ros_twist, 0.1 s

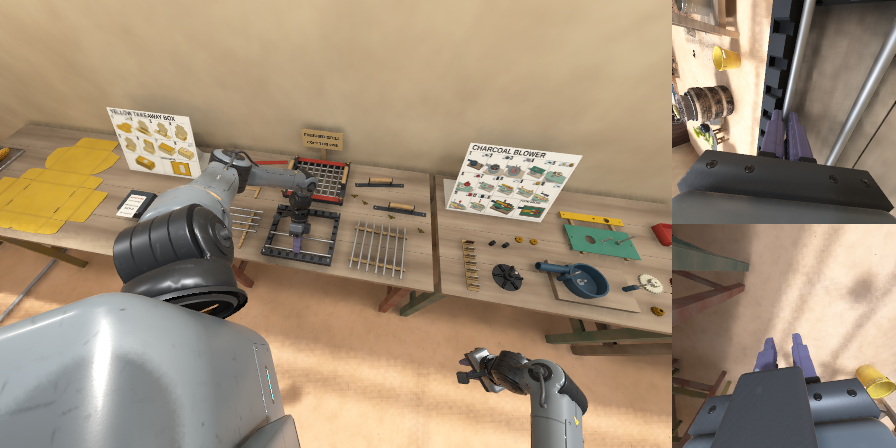R 554 -129 875, 0 0 -100, 0 -100 0, 24. L 177 468 855, -34 -54 -77, 41 65 -64, 9. Base. Head 68 60. Camera 185 62 1707, 19 46 -87, 93 -37 0

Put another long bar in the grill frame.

right_twist: {linear: {x: 0.000, y: 0.000, z: 0.000}, angular: {x: 0.00, y: 0.00, z: 0.00}}
right_gripper: {position: 0.024}
left_twist: {linear: {x: 0.004, y: 0.003, z: -0.014}, angular: {x: 0.00, y: 0.00, z: 0.00}}
left_gripper: {position: 0.000}
cmd_vel: {linear: {x: 0.000, y: 0.000}, angular: {z: 0.00}}
head: {pan: 0.00, tilt: 0.00}
